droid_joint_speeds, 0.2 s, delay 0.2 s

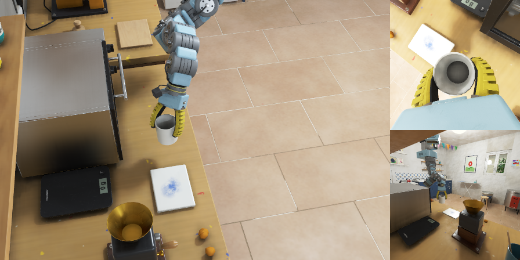R joints 8 8 28 28 41 -35 44, 665 -272 115, 40 -34 -85, -65 -76 0, 68. Torso joints 306. Base. Camera 1772 -365 1245, -69 12 -71, 18 98 -1

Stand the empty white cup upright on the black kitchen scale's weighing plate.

[0.01, 0.00, 0.00, 0.00, 0.00, 0.00, 0.01, 0.37, 0.000, 0.278, 0.016, -0.17]
